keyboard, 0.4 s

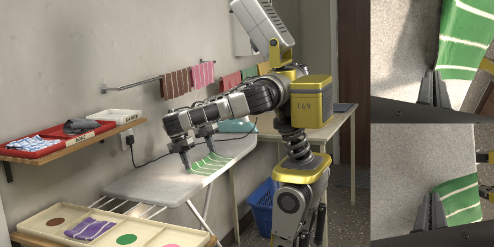R 68 601 1897, 22 96 -15, 81 -27 -52, 2. L -49 605 1710, 23 96 -14, 81 -27 -52, 2. Base. Camera 1513, -2 24 97, 99 10 0

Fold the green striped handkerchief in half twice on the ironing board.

R> a7 f7 w3 x2 L> a7 f6 w4 k1 x2
